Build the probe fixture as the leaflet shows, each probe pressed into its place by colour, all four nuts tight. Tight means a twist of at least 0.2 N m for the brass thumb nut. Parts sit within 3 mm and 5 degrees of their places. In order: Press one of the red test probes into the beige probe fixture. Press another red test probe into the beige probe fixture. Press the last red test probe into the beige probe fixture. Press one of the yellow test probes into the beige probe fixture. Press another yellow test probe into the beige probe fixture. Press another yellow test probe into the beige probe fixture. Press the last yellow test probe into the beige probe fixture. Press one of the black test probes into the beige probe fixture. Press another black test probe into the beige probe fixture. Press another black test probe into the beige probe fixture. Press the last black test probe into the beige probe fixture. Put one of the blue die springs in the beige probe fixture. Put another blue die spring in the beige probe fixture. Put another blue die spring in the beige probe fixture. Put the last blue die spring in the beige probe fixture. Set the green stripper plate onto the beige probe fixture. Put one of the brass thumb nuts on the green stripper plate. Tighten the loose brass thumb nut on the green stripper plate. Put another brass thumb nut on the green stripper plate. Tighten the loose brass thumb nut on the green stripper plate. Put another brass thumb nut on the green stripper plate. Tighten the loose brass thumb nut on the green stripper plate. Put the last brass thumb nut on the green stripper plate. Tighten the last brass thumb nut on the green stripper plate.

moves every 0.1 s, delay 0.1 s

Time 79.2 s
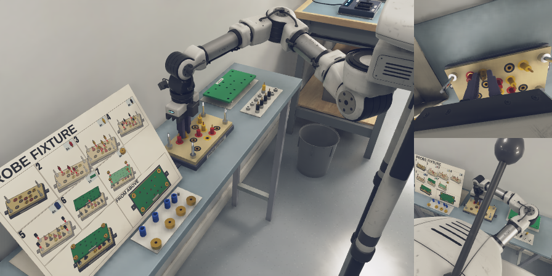C538 R481670472500600500550500587019e556603524

R505468504
R512466510
R523476522
R532489533500500500504
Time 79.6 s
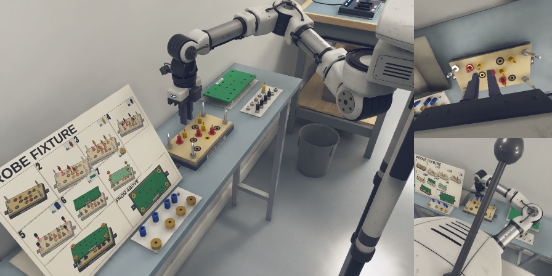C538 R486657476499600500550500587019e562598526

R536498539
R536500539
R536500539e549499512
R538499540
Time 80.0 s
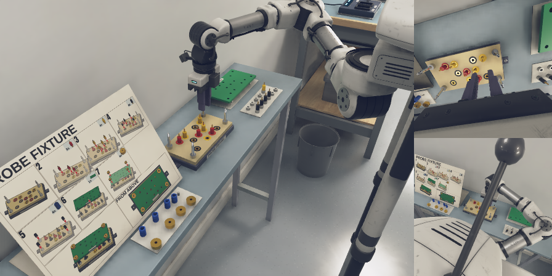C538 R501657492499600500550501587023e583598532

R540499542
R540500542
R539500542
R537498542
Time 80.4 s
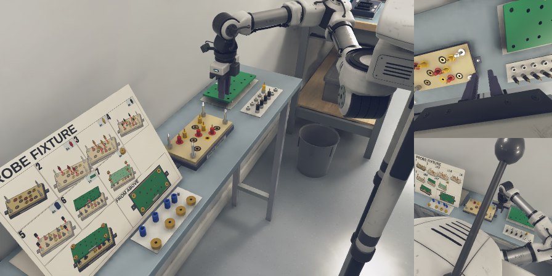C538 R517657510499600500550501587023e604600535

R535498540
R534499539
R535501540
R537501541
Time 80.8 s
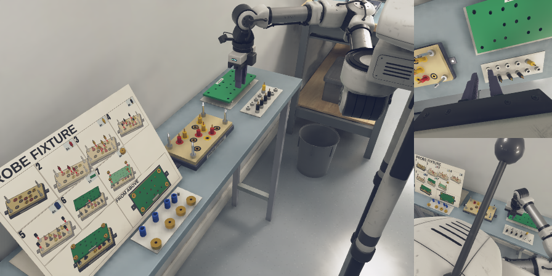C538 R531656526499600500550501587023e622603533

R538501540
R537502539
R535506537
R532513535
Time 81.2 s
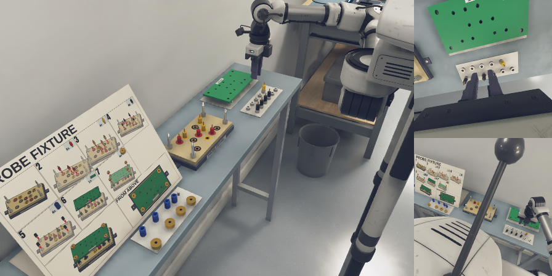C538 R546657542499600500550501587023e636606529

R523527525
R512538515
R504538506
R501530502
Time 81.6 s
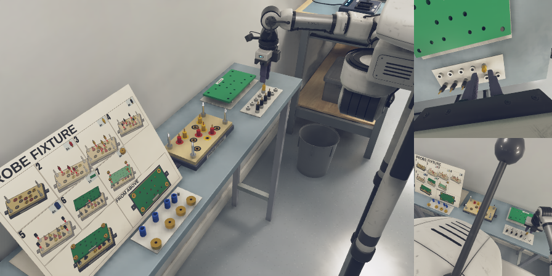C538 R553670550499600500550501587023e641614528

R500520500
R499513500
R499507500
hold
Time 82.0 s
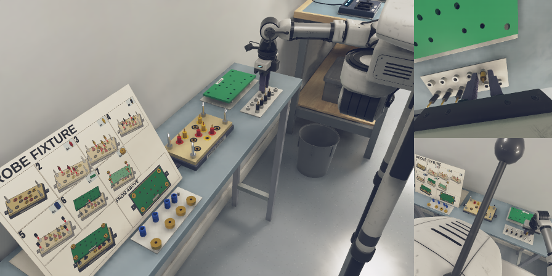C538 R553676550499600500550500587023e641617528

hold
R500499500500500500477
hold
hold
hold
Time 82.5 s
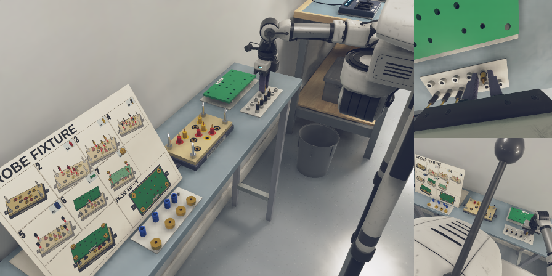C538 R553676550499600500550500587013e641617528

hold
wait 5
R500496500
R500491500
R500483500
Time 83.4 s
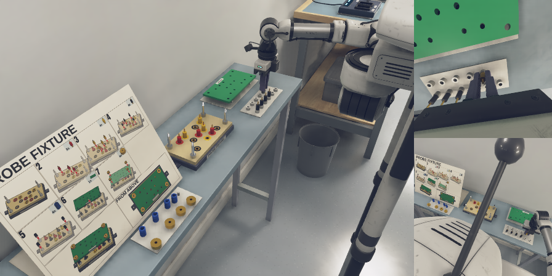C538 R552675550499600500550500587012e641616528

R501476499
R501467498
R500462496
R492461488
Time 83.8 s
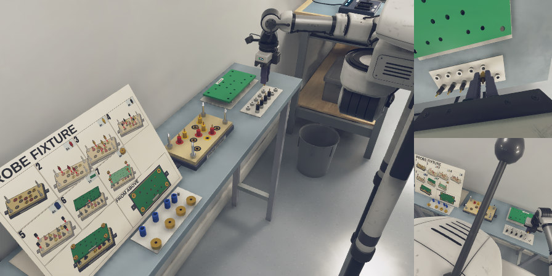C538 R553664549499600500550500587012e641609527

R482466478
R475480469
R471493464
R470500460
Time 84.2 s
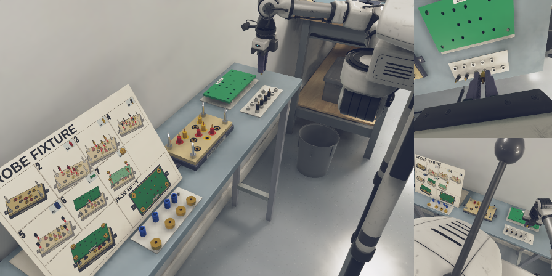C538 R545653540500600500550500587012e634603529

R470500458e473489507
R470499457
R470499457
R471500456
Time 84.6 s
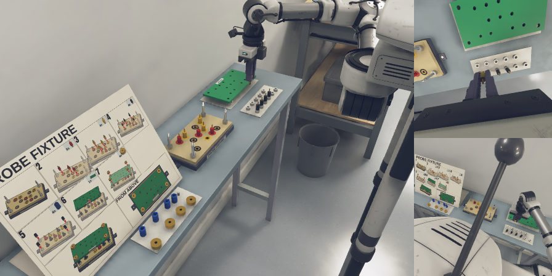C538 R533653522500600500550500587012e621599532

R472501454
R471500454
R471498454
R472498456
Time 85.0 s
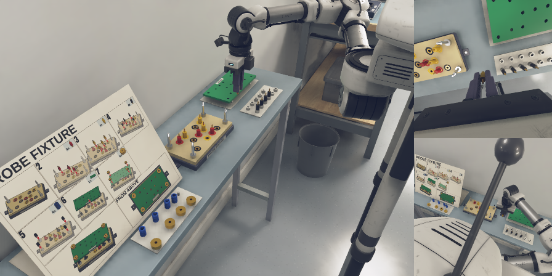C538 R521653504500600500550500587012e605596533

R473498458
R472499458
R471500457e449505496
R470503456
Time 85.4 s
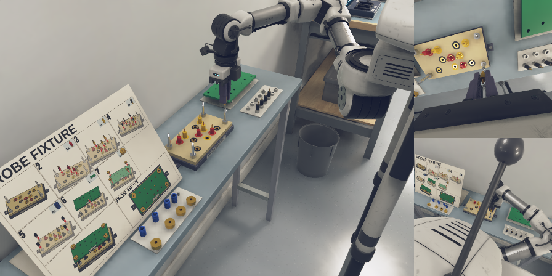C538 R510652486500600500550500587012e585594532

R471507459
R478518469
R487529482
R494533492
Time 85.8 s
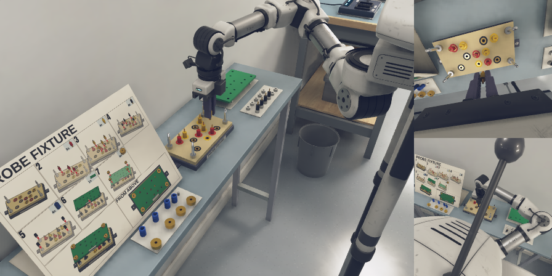C538 R500657471500600500550500587012e569597528

R498529498
R500521500
R500514500
R500507500
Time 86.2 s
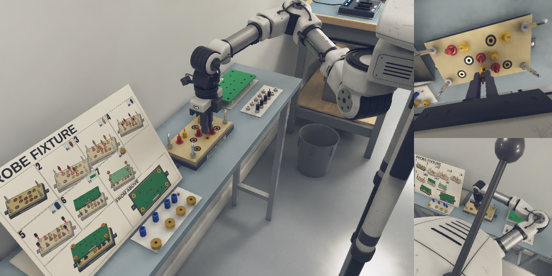C538 R499668470499600500550500587012e567601529

hold
hold
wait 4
R500501501
R501503502
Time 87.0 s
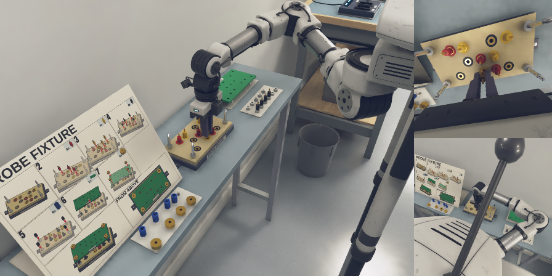C538 R499669470499600500550500587012e567602529

hold
hold
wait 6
R499500500
R499501500
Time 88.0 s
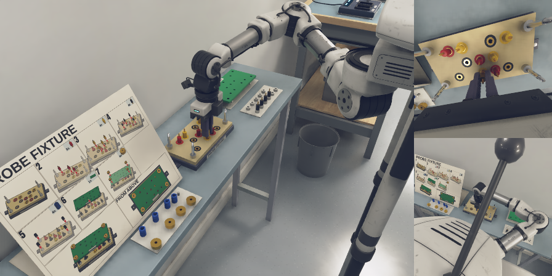C538 R499670471499600500550500587012e568602529

R500502500
hold
R500502500
R500503500
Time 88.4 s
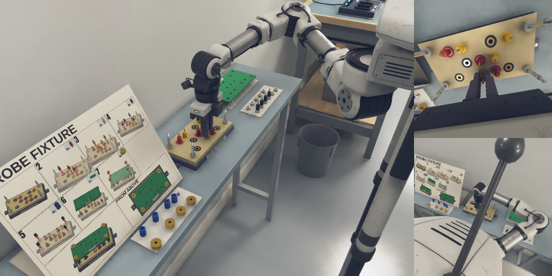C538 R499670471499600500550500587012e568602529

R500503501
hold
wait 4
R500503501
R500505501
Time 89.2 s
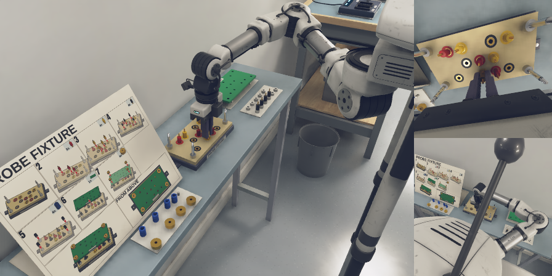C538 R499671471499600500550501587012e568603530

R500507501
R500507501
R500508501
R500508501
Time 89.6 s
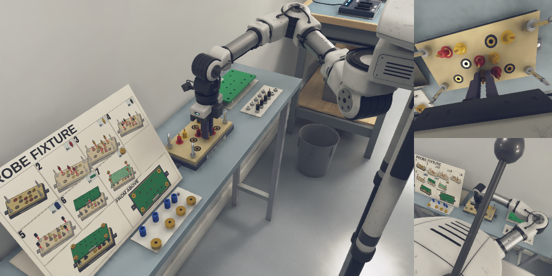C538 R499672471499600500550501587012e568603530

R500507502
R500507502
hold
hold
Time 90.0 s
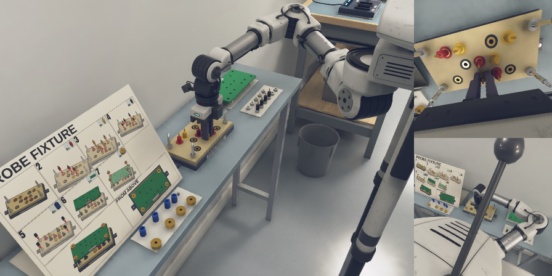C538 R499673471499600499550501587012e568604530

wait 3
R500504502
R501502502
R501500502
R501499502
R501498502
hold
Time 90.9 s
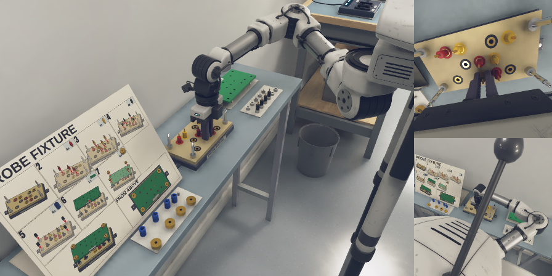C538 R499673471499600499550501587012e568604530

hold
hold
hold
R501499502
R501500502501500499514
R501500502501500499507
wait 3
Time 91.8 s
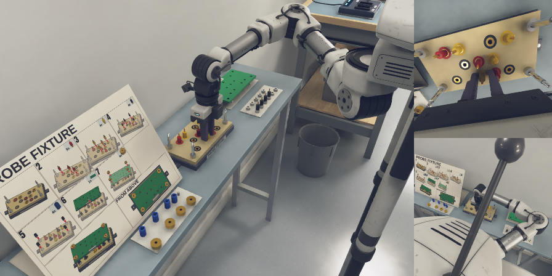C538 R499673471500600500550500587020e568603530

hold
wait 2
R500497499
R500492499
R500484499
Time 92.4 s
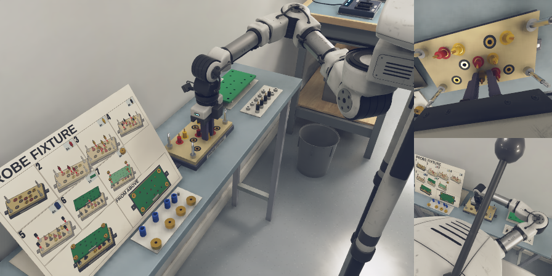C538 R499672471500600500550500587019e568603530

R501477500
R503470501
R507467505500500500504
R517475516
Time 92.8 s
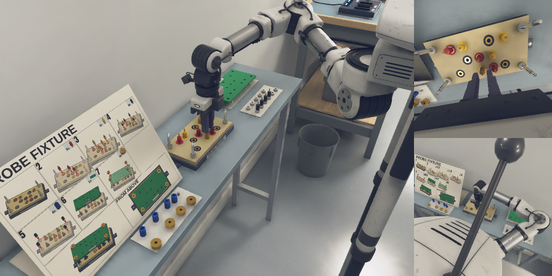C538 R500662471500600500550500587019e571597529

R527486527
R534495535
R536498536
R536500535
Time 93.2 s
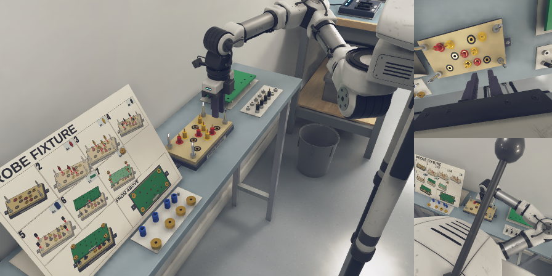C538 R511657483499600500550500587023e589598534

R535500535
R535500536
R536500536
R536500537
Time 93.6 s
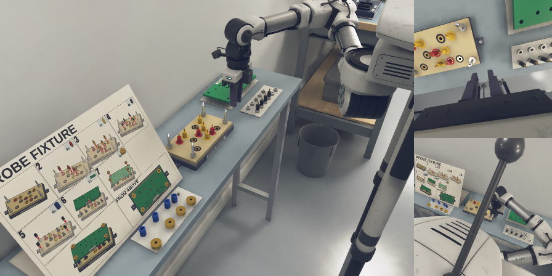C538 R526657497499600500550500587023e611601534

R536502537
R533508535
R528516530
R518526519
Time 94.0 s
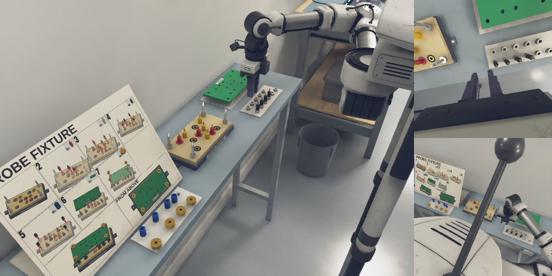C538 R540658512499600500550500587023e630607531

R509534509
R503533503
R500527501
R500519500
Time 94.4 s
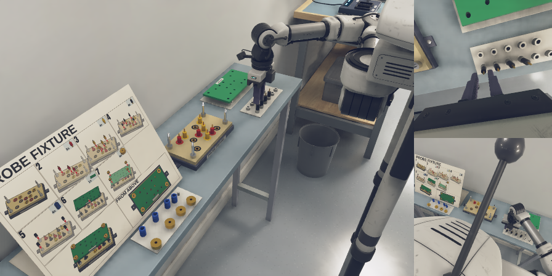C538 R543671516500600500550500587023e632613531

R500513500
R500506500
R499502500
hold
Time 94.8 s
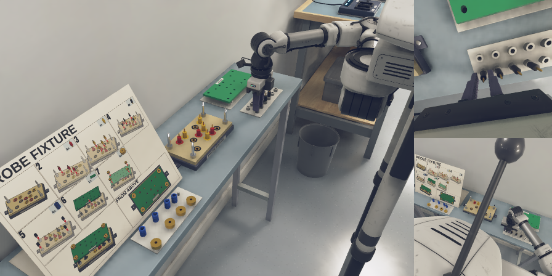C538 R543676516500600500550500587023e632615531

R500500500500500500477
hold
hold
hold
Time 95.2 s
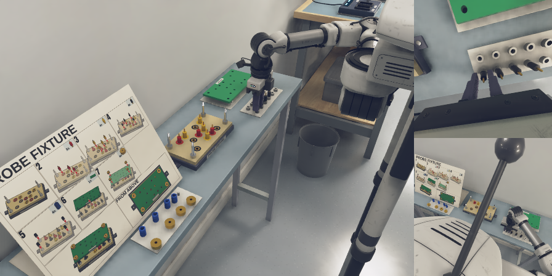C538 R543676516500600500550500587013e632615531

hold
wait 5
R500496500
R500492500
R500484499
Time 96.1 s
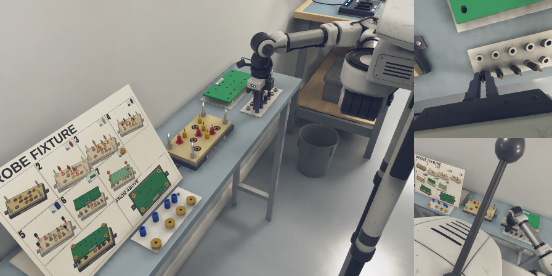C538 R543675516500600500550500587012e632614531

R500477499
R499467500
R497462500
R488462494
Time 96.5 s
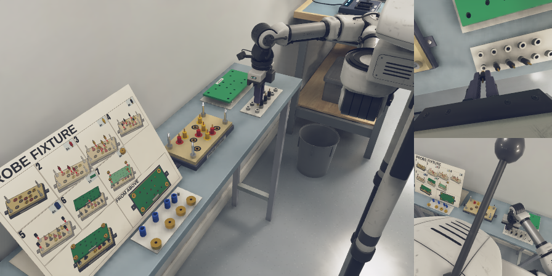C538 R543664516500600500550500587012e632608531

R479467487
R467480481
R460493477
R456501475
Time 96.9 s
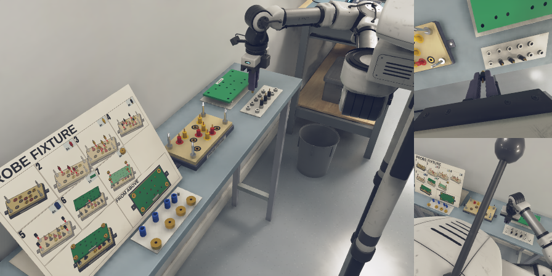C538 R533653510500600500550500587012e617601533

R456501474
R456499475
R456499477
R455499477
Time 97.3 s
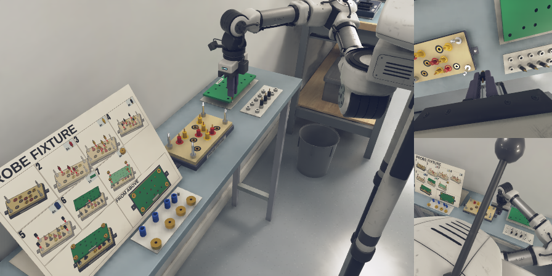C538 R515653499500600500550500587012e595599534

R454499475
R455501474
R458507475
R468519482
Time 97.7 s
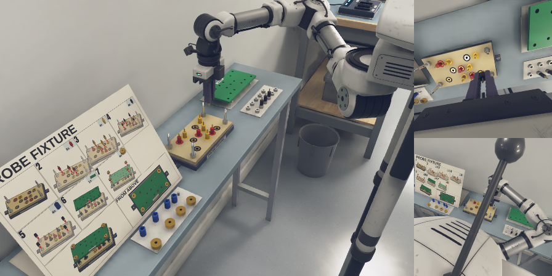C538 R497653489500600500550500587012e574598531

R479530489
R490532496
R496527499
R499519501
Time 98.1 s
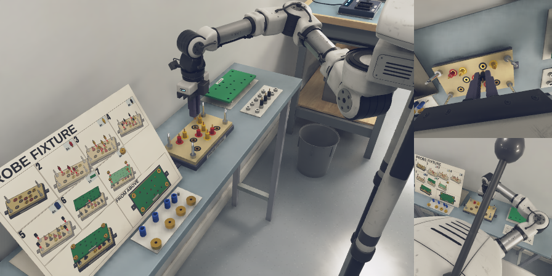C538 R489664485500600500550500587012e568604530

R500512500
R501506500
hold
hold
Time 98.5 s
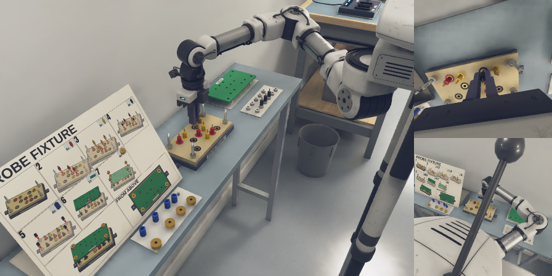C538 R489669485500600500550500587012e568605530

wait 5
R501501499
hold
R501502499
R501502500
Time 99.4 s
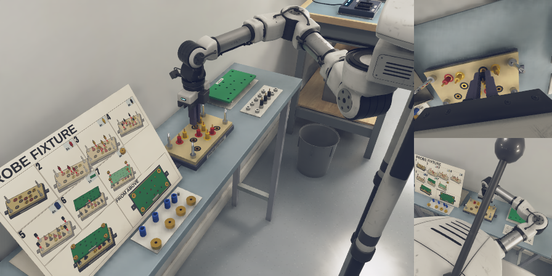C538 R489669485500600500550500587012e568605530

R501502501
R500502501
R500502500
hold
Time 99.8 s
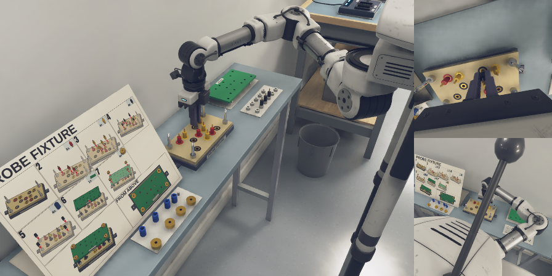C538 R490669485500600500550500587012e568606530

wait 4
R499502500
R498502500
hold
R498502500
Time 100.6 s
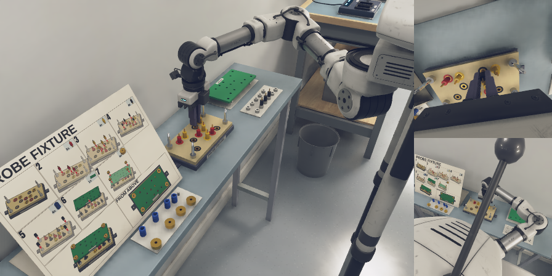C538 R489670485500600500550500587012e567606530

hold
R499501499
R499502499
R500503500
hold
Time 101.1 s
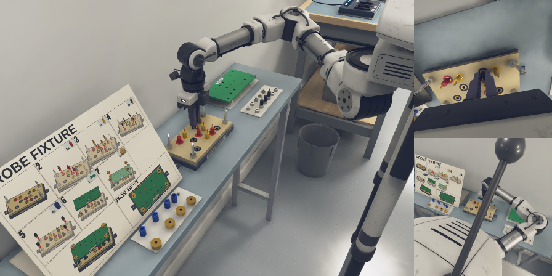C538 R489670485500600500550500587012e567606530

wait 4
R499503500
R499505500
R499506500
R499506500
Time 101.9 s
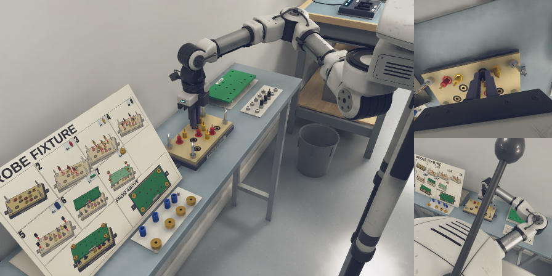C538 R489671485500600500550500587012e567607530

R499506500
R499507500
R499508499
hold
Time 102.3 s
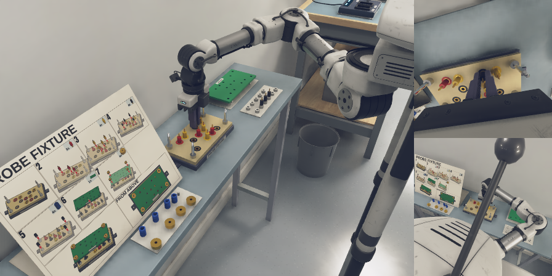C538 R489672485500600500550500587012e567607530

R499506499
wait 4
R499503499
R499501499
R499500499
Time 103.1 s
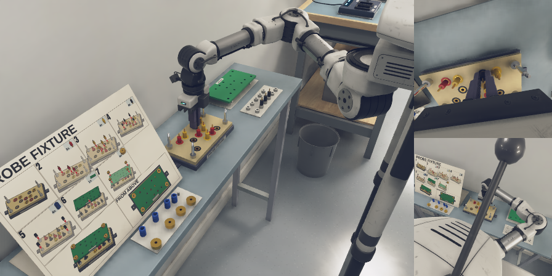C538 R489672485500600500550500587012e567607530

R499499499
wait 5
R499500500
R499501500500500501514
R499501500500500501507
hold
hold
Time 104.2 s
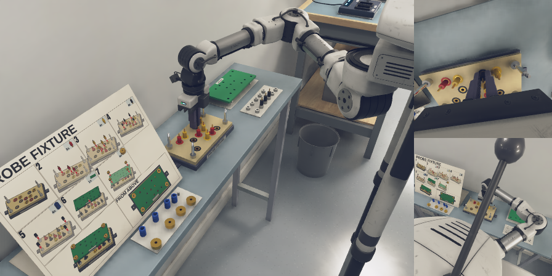C538 R489672485500600500550500587014e567607530

hold
hold
hold
hold
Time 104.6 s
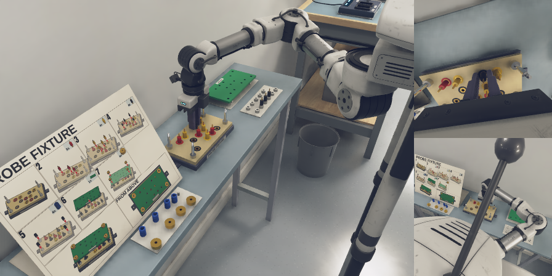C538 R489673485499600500550500587019e567607530

hold
R500496500
R500490499
R500482499
R500475500
R504468504
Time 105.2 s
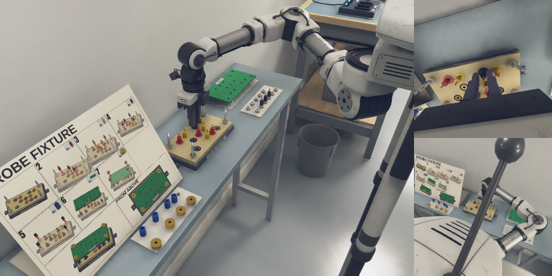C538 R489668485499600500550500587019e568604530

R512466508500500500504
R525476517
R537490524
R544499529e552498511
